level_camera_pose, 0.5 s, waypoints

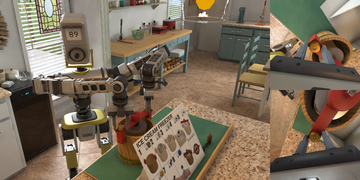R -64 588 897, 0 100 0, 99 0 12, 44. L 67 589 1079, 0 100 0, -1 0 -100, 44. Base. Camera 824, 0 41 91, 100 0 0
R484647474500600500599500512044 L517647520500600500499500400044 B500500500

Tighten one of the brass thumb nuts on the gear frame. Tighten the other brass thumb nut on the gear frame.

R484647474500600500555500583044 L517647520500600500576500435044
